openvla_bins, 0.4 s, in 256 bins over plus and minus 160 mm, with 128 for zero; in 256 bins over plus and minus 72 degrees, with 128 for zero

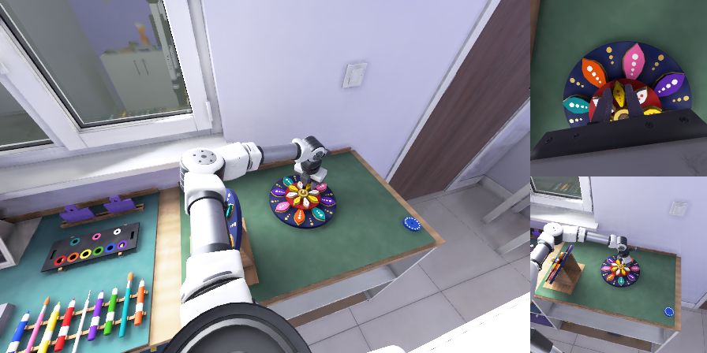R 181 35 847, 15 55 82, 79 43 -43, 24. Base. Camera 1437, 0 -71 -71

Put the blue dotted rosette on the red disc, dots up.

156 120 90 128 128 128 55 128 128 128
